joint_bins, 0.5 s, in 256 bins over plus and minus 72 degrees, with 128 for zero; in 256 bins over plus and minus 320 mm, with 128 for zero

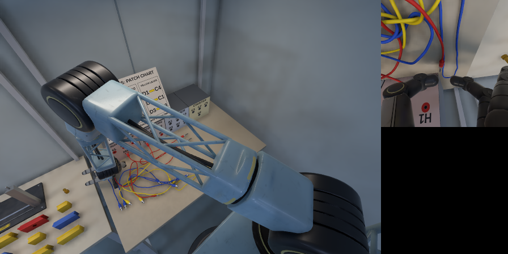R joints -24 71 0 94 36 -20 -91, 800 265 55, 55 1 -84, 18 97 13, 23, tips 0 -25 157, 30 125 157, 0 22 160, -30 125 157. Torso joints 815. Camera 142 217 952, 51 -42 -75, -64 -77 0

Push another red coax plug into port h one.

126 138 129 122 131 115 132 40 128 128 128 128 128 128 128 128 128 128 128 128 128
